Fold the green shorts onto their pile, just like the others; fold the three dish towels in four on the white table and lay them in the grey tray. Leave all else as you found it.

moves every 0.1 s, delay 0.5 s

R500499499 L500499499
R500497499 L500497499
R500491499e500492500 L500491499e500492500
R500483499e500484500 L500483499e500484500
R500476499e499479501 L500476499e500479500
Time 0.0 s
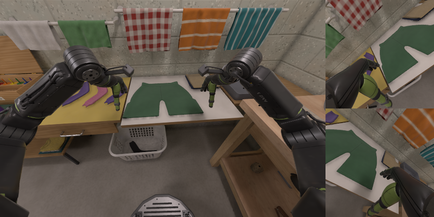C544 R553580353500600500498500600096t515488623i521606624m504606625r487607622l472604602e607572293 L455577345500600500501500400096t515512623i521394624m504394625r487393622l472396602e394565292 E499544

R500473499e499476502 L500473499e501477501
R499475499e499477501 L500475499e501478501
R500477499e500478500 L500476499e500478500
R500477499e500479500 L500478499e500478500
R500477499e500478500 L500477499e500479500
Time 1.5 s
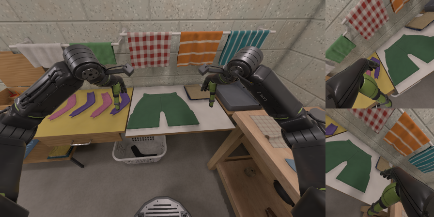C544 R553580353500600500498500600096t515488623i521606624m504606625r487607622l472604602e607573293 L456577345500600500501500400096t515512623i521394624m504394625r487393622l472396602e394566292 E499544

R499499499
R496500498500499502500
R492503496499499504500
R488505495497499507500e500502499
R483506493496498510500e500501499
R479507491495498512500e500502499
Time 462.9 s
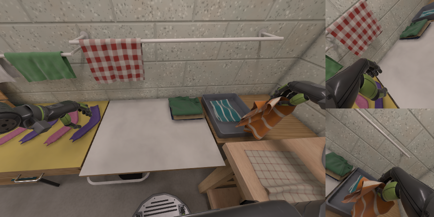C545 R613572331498593538495462593000t517543622i521558626m504558625r488552622l472554609e630553219 L415594326507598520467521408046t514483624i521423625m504423626r487422622l472420609e366557228 E492545

hold
hold
hold
R490498501
R479497503499500500500e503500511
R473497504498500500500e504500515
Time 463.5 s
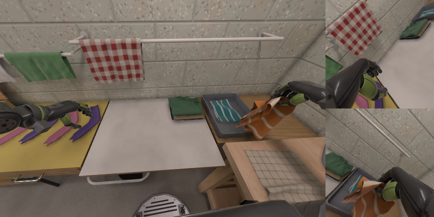C545 R613572331498593538495462593000t517543622i521558626m504558625r488552622l472554609e630553219 L415594326507598520467521408046t514483624i521423625m504423626r487422622l472420609e366557228 E492545

R471497504498500500500e504499518
R468498503498500500500e504499520
R467497504498500500500
R466497505498500500500
R465498505498500500500
R463498506498500499500
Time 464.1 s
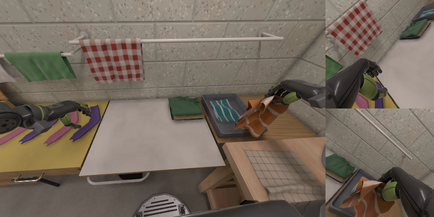C545 R606572332498593536495464593000t517543622i521558626m504558625r488552622l472554609e631553222 L415594326507598520467521408046t514483624i521423625m504423626r487422622l472420609e366557228 E492545

R462498506497500499500
R461499507497500500500
R461499507498500500500
R459499507498500500500
R458498507498501500500
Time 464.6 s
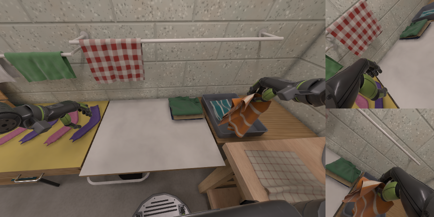C545 R590571334498594533496467594000t517543622i521558626m504558625r488552622l472554609e633552236 L415594326507598520467521408046t514483624i521423625m504423626r487422622l472420609e366557228 E492545

R458499508498501500500
R458499508e476497555 Le499500500
R458501508498500499500e471496552
R457501508498501500500e467495550
R458502509498501500500
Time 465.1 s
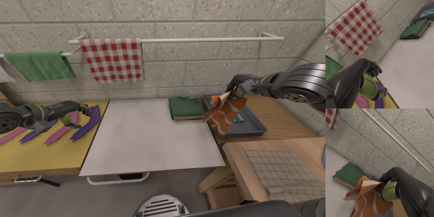C545 R567571338499596528496472596000t517543622i521558626m504558625r488552622l472554609e631552261 L415594326507598520467521408046t514483624i521423625m504423626r487422622l472420609e366557228 E492545

R458501510499501500500
R459503510499501500500
R460503510499501500500
R462503511499501500500
R463503511499501500500e463496523
